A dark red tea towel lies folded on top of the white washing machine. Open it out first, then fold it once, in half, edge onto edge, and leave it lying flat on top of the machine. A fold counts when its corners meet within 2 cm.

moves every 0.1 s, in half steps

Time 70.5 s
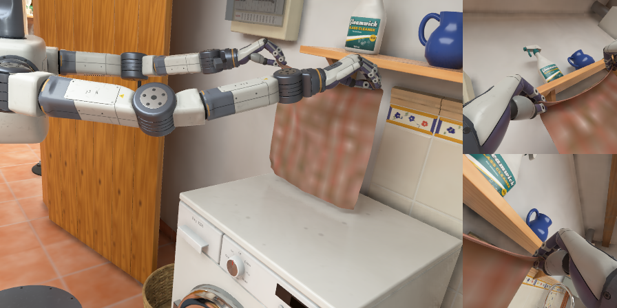C520 R593533496592538512537407504000t513541625i523550625m504552626r488547622l472549610e463558467 L542533558592538494462593502000t516457625i523448626m504453626r488455621l472451609e419555603

hold
hold
hold
hold
hold
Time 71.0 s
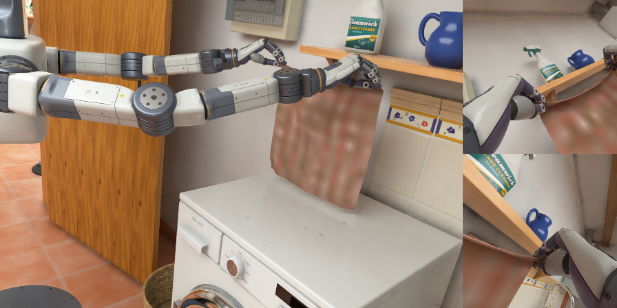C520 R593533496592538512537407504000t513541625i523550625m504552626r488547622l472549610e463558467 L542533558592538494462593502000t516457625i523448626m504453626r488455621l472451609e419555603

hold
hold
hold
hold
hold
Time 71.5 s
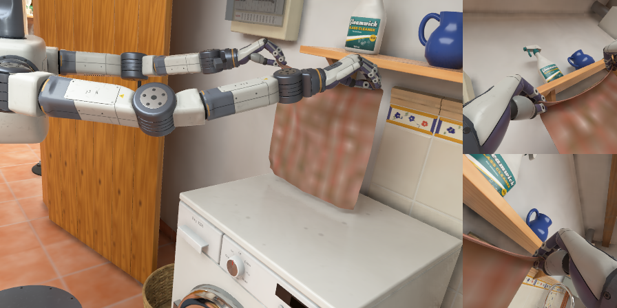C520 R593533496592538512537407504000t513541625i523550625m504552626r488547622l472549610e463558467 L542533558592538494462593502000t516457625i523448626m504453626r488455621l472451609e419555603

R500508500 L500508500
R499518498 L498518499
R495532497 L495530497
R489540489e497536466 L490540491
R479544480e488542443 L480546482
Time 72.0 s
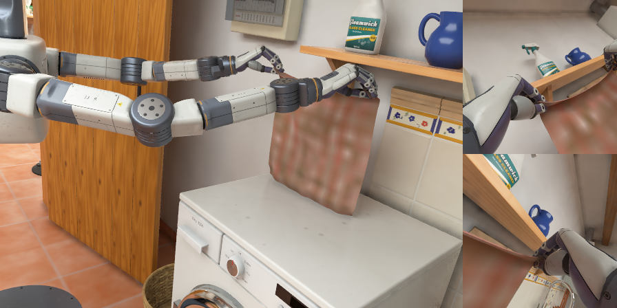C520 R591540495592538511537407504000t513541625i523550625m504552626r488547622l472549610e463563463 L541540557592538494462593502000t516457625i523448626m504453626r488455621l472451609e418560604

R468544473e484544429 L468546473
R459548468 L459546466
R456550465 L456548463e490532516
R453554460499498504500 L453554460501500504500
R451560458498498508500t504521492i497489496 L451560460502500509500
